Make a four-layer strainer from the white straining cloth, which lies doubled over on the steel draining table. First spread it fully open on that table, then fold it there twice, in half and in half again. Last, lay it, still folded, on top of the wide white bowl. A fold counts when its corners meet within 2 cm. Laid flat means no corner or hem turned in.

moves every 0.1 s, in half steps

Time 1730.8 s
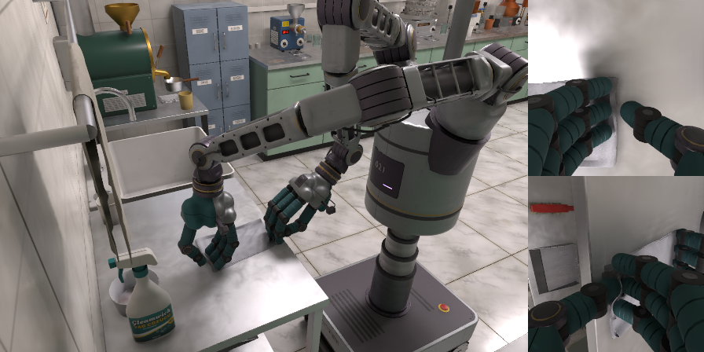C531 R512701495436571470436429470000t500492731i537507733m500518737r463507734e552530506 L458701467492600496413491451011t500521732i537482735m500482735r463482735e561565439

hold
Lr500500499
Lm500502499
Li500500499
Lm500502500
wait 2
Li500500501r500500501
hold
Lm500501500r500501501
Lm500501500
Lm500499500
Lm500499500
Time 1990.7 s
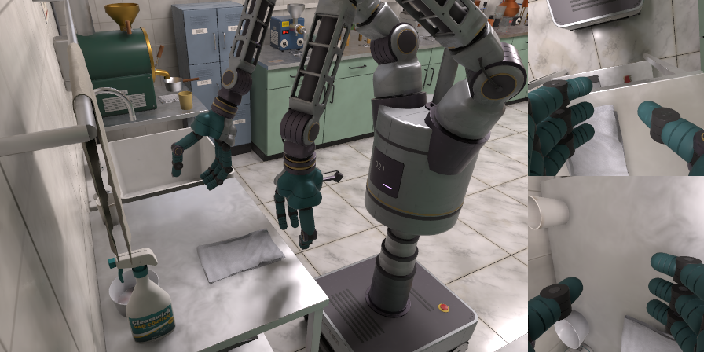C531 R440666531455587479578550537091t500439732i537558735m500558734r463558734e525497591 L528679469505599509523508403060t500545732i537457735m500457735r463456734e567497501

L544466446t500501500r500501500e513488485
L544464446500498497500e508492497
L544464446e509490492
L543464445
L540468448
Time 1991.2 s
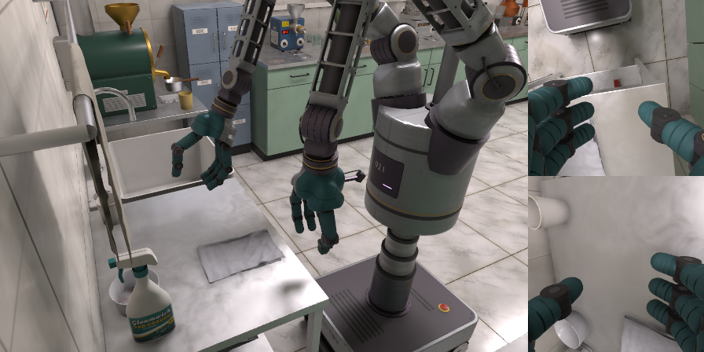C531 R440666530455587479578550537091t500439732i537558735m500558734r463558734e525497591 L539670455505599510524508403061t500546732i537457735m500457735r463456734e573491495

L528480468
L512492489
hold
hold
hold
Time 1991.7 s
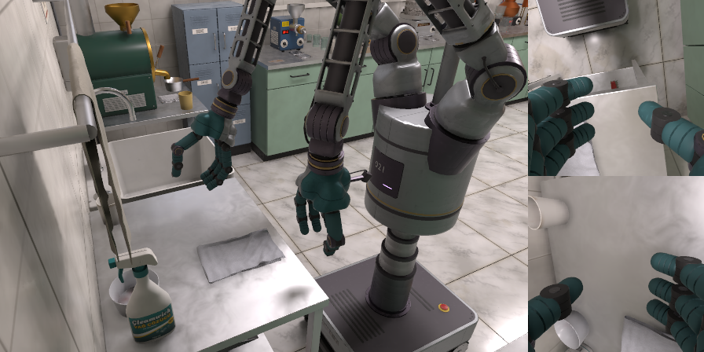C531 R440666531455587479578550537091t500439732i537558735m500558734r463558734e525497591 L541669452506599509524508403061t500546732i537457735m500457735r463456734e575490494

hold
R511500460498500499500t500506500i500494500m500495500r500495500 L493504502505492512500t500504500i500495500m500495500r500496500
R518504421498500496500t500511500i500489500m500489500r500490500 L482510506509484526500
R524508396t500503500i500499500m500499500r500499500 L479512503511480533500t500504500
R524506399500500497500t500501500i500499500m500499500r500499500 L478510504512480535500e562486374
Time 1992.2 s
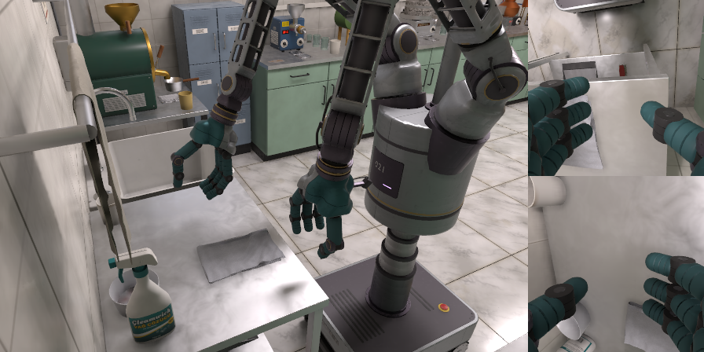C531 R443668515457588478580548536080t500445732i537553735m500553734r463553734e525498580 L536672454489598514532517407069t500550732i537452735m500452735r463453734e581487481

R522506411500500497500t500504500i500496500m500496500r500496500 L479506506511482533500e560498380
R517504419498500499500t500503500i500496500m500497500r500497500 L481504507511482530500e556508384
R518506428498500499500t500504500i500496500m500497500r500497500e510518427 L482504508509484526500e553516390
R514504438498500499500e500522455 L486504507509488523500e543520405
R513504445497498497500t500504500i500497500m500498500r500498500e494522471 L489504506509490521500e525524432
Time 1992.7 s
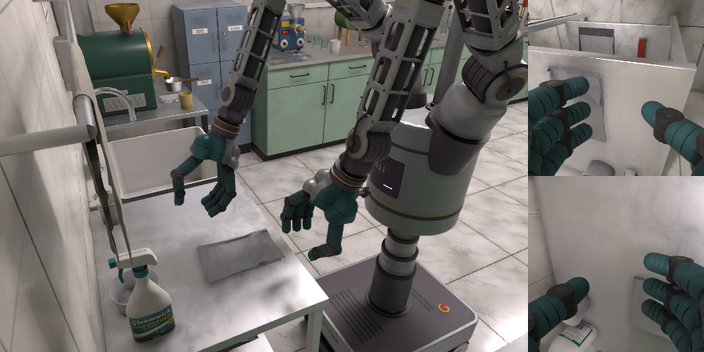C531 R447671495459589477581546536074t500448732i537549735m500550734r463550734e529501560 L530674456466592518539532414070t500550732i537452735m500452735r463453734e594487456

R511506448t500501500i500499500m500499500r500499500 L488506508509488521500e500526460
R514508435497500497500t500503500i500498500m500498500r500498500 L484510512510486525500e471532488
R517510419497500497500t500499500i500500499 L477512514509484529500e458542490
R519512411498500496500t500499500 L474516512508482531500
R519514408497498497500t500499500i500501500 L473518513508482531500
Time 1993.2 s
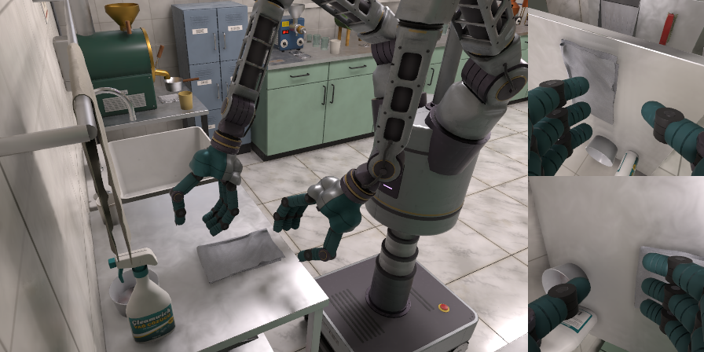C531 R451674475463590477583544535071t500449732i537547734m500548735r463548734e526509554 L523678459444580519542548423070t500550732i537452735m500452735r463452734e588495451

R521516412497498497500 L474520515509482529500
R522516416494500498500 L476518516508484528500
R519514424496500499500 L479516519506486524500
R516516432496498499500 L480516520504488520500
R516516442 L480516523503492515500
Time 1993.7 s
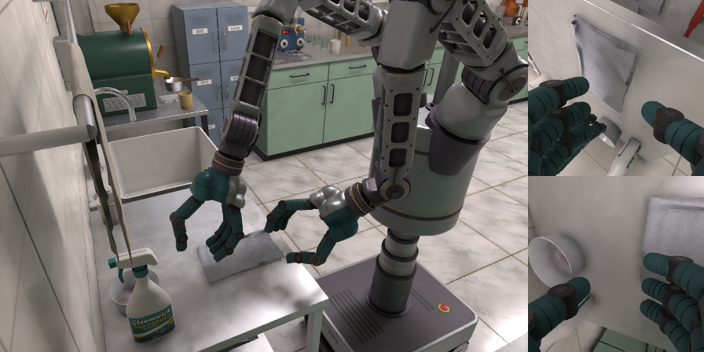C531 R456680454465591475584542535071t500449732i537548735m500548735r463548734e523520546 L516683463427566515541561432070t500550732i537452735m500452735r463452734e577512446

R515518452 L483516522502494513500
R514518459497500500500 L485514524
R513520466 L486514525
R514522472 L486514525
R513524476 L488514529
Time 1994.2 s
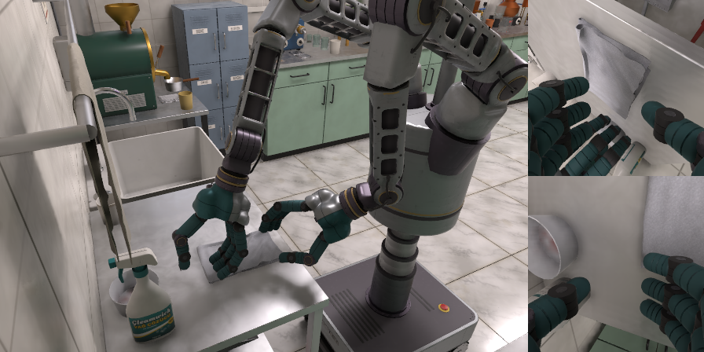C531 R459686443466591475584541535071t500449732i537548735m500548735r463548734e524527538 L512687469424563514539563433070t500550732i537452735m500452735r463452734e570521447

R513524479 L489512525
R510522482 L490512523
R506518490 L493510518
R504512495 L495506515
R501506498 L498504511
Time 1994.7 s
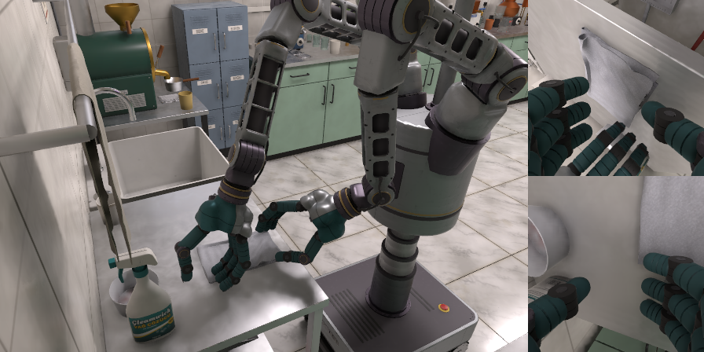C531 R461692439466590475584542535071t500449732i537548735m500548735r463548734e525532533 L510691473424563514539563433070t500550732i537452735m500452735r463452734e566525450

R503506500 L498506511
R503504500 L498504509
R504502501 L498502506
R503498503
hold
hold
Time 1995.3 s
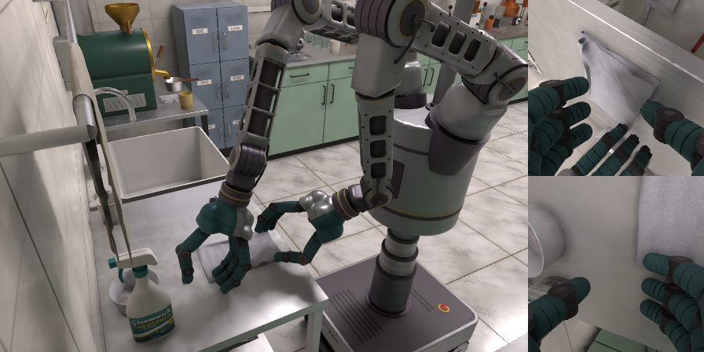C531 R461693439465590474584542535071t500449732i537548735m500548735r463548734e525534532 L509692474424563514539563433070t500550732i537452735m500452735r463452734e565527451

hold
hold
R499496504 L502496504
R500496506 L500496506
R500496506
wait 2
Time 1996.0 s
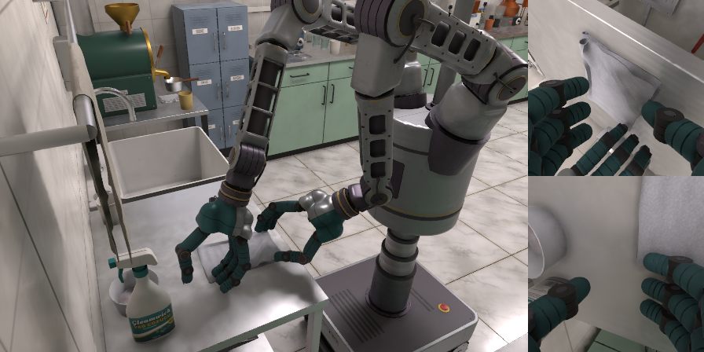C531 R460693440465590474584542535071t500449732i537548735m500548735r463548734e525534532 L509692475424563514539563433070t500550732i537452735m500452735r463452734e565526451

hold
L495500503
L490504505
R503498503 L490506505
R503500503 L497506503
R503502503 L500506503
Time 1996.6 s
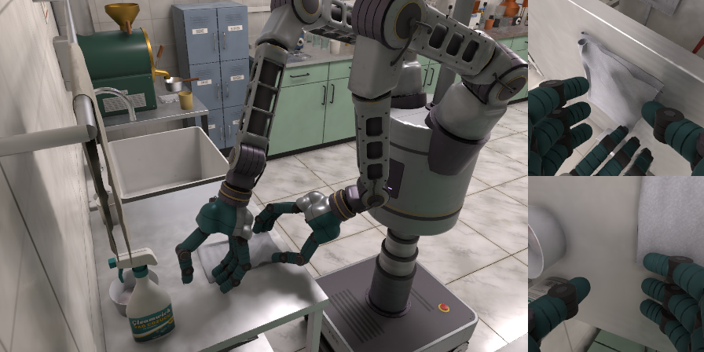C531 R461694440465590474584542535071t500449732i537548735m500548735r463548734e525534532 L507694475424563514539563433070t500550732i537452735m500452735r463452734e563528451

R500504503 L502504501
R500504503 L502502501
R500502503 L502502501
R503500503
R503500503i500499500
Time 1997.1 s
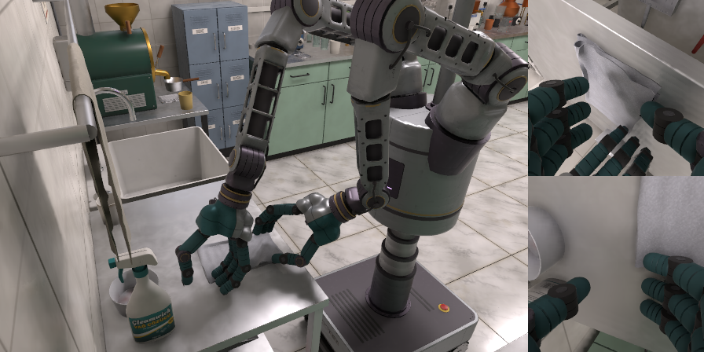C531 R460695440465590474584542535071t500449732i537548735m500548735r463548734e525535531 L507695475424563514539563433068t500549731i537452735m500452735r463452734e563529451

hold
Lt500503501
Ri500501500
hold
R500498503 Lt500504501
R499498502
R497498500i500502501
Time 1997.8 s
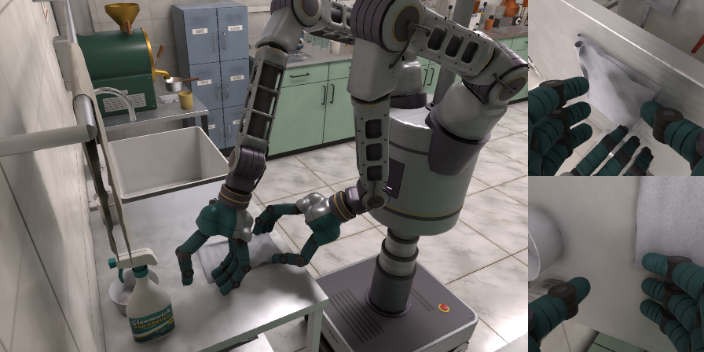C531 R460695439465590475584542535071t500449732i537547734m500548735r463548734e524535531 L507695475424563514539563433068t500549732i537452735m500452735r463452734e563529452

R496498499 Lt500505501
R494498500
R494498500
R494500500 Lt500505501
R494500500i500502500 Lt500506501
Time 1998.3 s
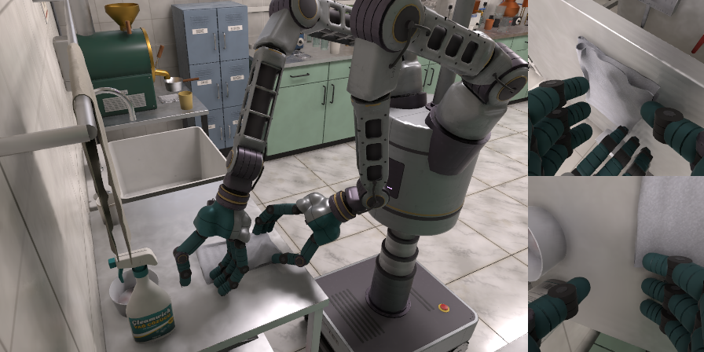C531 R459695439466590475584542535071t500449732i537547735m500548735r463548734e523537532 L507695475424563514539563433069t500549732i537452735m500452735r463452734e563529452

R494500500
R494498500
R494498500 Lt500506501
R496498499i500502501
hold
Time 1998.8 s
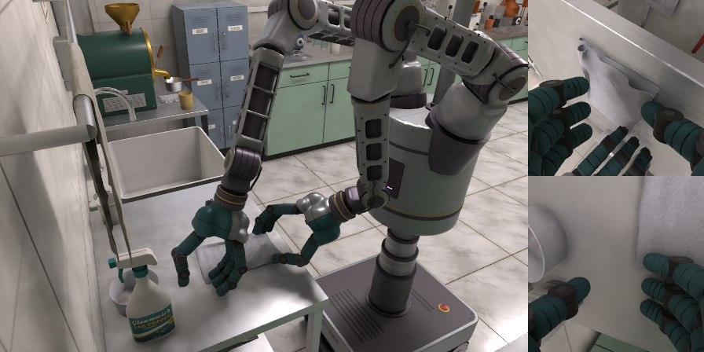C531 R458695438466591475584541535071t500449732i537548734m500548735r463548734e523538532 L507695475424563514539563433069t500550732i537452735m500452735r463452734e563529452

Lt500507501
hold
Ri500501501
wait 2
R499498502
R499496502i500501501
R499492502 Lt500507501
R499490502
R499486502
R502484501i500499500
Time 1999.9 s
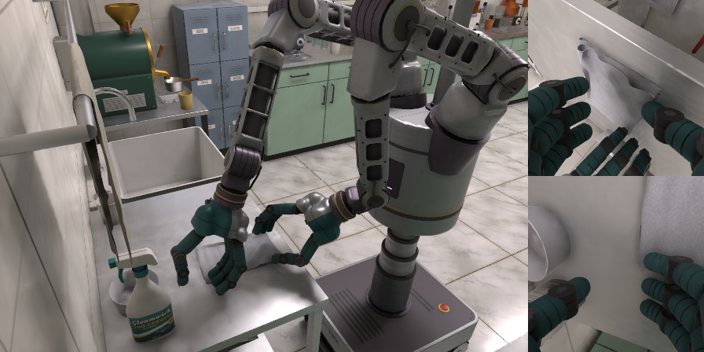C531 R458694438466590474584542535071t500449732i537549735m500548735r463548734e523537533 L507695475424563514539563433070t500550732i537452735m500452735r463452734e563529452

Ri500499499
Ri500499499
Lt500507501
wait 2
L502498501
L502494501
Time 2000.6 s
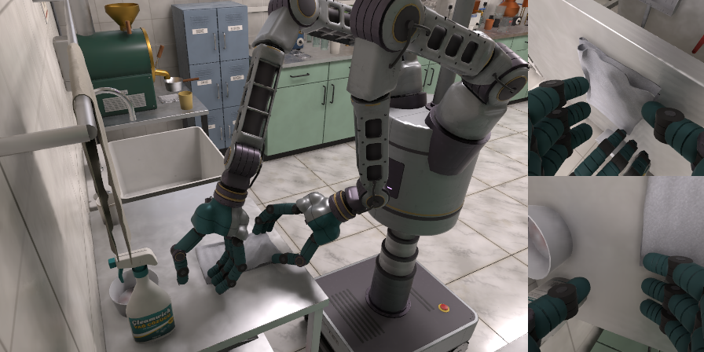C531 R458693438465590474584542535071t500449732i537548735m500548735r463548734e523536533 L507694475424563514539563433070t500551732i537452735m500452735r463452734e563529452

L503490500
L503488500
L501484498
L500482500t500497500
L498482499t500495499
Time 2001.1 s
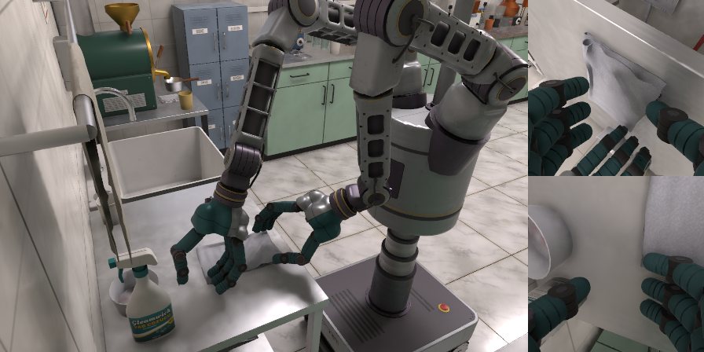C531 R458693438465590474584542535071t500449732i537548735m500548735r463548734e523536533 L507692475424563514540563433076t500556733i537452735m500452735r463452734e565526451

L497484500t500494499e502492504
L499488502e498498509
Le497502503
hold
hold
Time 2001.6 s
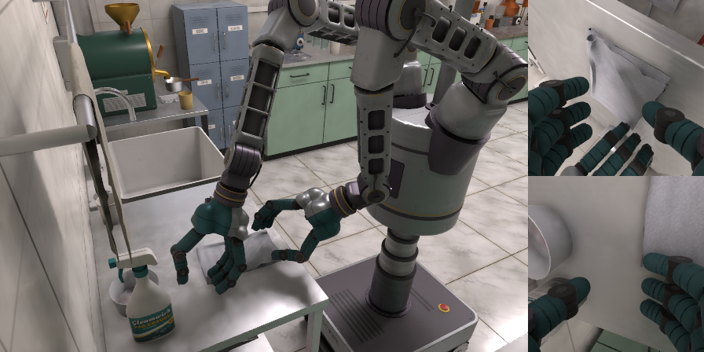C531 R458693438465590474584542535071t500449732i537548735m500548735r463548734e523536533 L507690474424563514539563433070t500551732i537452735m500452735r463452734e565524452

hold
hold
R502484504 L505490494
R502472504 L509484487
R502466507 L514480478
R502468507 L516478472
